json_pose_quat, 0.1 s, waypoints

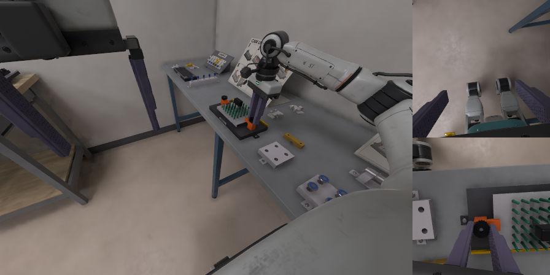R 483 -419 69, 0 -1 -100, 98 -19 0, 29. L 372 31 248, 0 0 -100, 0 -100 0, 128. Base. Head -26 43. Camera 145 -37 402, 66 -32 -68, -44 -90 0
{"right": {"position": [0.483, -0.419, 0.069], "rotation": [0.004, 0.771, 0.636, -0.002], "gripper": 0.029}, "left": {"position": [0.372, 0.031, 0.248], "rotation": [0.001, 1.000, 0.002, 0.000], "gripper": 0.128}, "base": [0.000, 0.000, 0.000], "head": [-0.450, 0.749]}

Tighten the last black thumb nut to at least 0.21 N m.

{"right": {"position": [0.483, -0.416, 0.070], "rotation": [0.000, 0.776, 0.631, -0.002], "gripper": 0.022}, "left": {"position": [0.371, 0.031, 0.248]}, "head": [-0.448, 0.749]}
